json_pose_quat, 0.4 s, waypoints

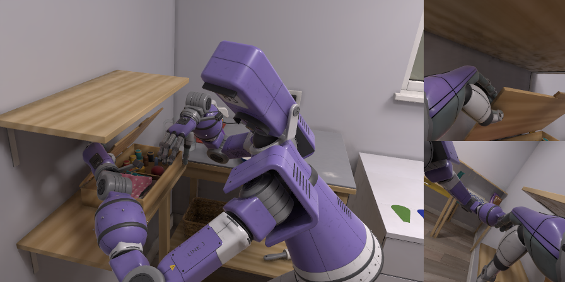R 360 -19 204, 4 41 -91, 16 90 41, 96, tips 15 -10 124, 21 104 125, 4 105 126, -13 102 122. L 584 0 203, 27 -88 -38, -78 2 -62, 20, tips 15 -29 124, 21 -64 126, 4 -64 125, -13 -64 122. Base. Camera 56 864 676, 20 -90 -40, -97 -25 6
{"right": {"position": [0.360, -0.019, 0.204], "rotation": [0.003, 0.081, 0.974, 0.210], "gripper": 0.096, "thumb": [0.015, -0.010, 0.124], "index": [0.021, 0.104, 0.125], "middle": [0.004, 0.105, 0.126], "ring": [-0.013, 0.102, 0.122]}, "left": {"position": [0.584, 0.000, 0.203], "rotation": [0.148, 0.447, -0.700, 0.537], "gripper": 0.020, "thumb": [0.015, -0.029, 0.124], "index": [0.021, -0.064, 0.126], "middle": [0.004, -0.064, 0.125], "ring": [-0.013, -0.064, 0.122]}, "base": [0.000, 0.000, 0.000]}

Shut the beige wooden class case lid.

{"right": {"position": [0.357, -0.022, 0.215], "rotation": [0.001, 0.081, 0.975, 0.207], "thumb": [0.015, -0.012, 0.124], "index": [0.021, 0.105, 0.125], "middle": [0.004, 0.106, 0.125], "ring": [-0.013, 0.107, 0.122]}, "left": {"position": [0.558, -0.001, 0.205], "rotation": [0.110, 0.427, -0.722, 0.533], "gripper": 0.018, "thumb": [0.016, -0.031, 0.124], "ring": [-0.013, -0.065, 0.122]}}
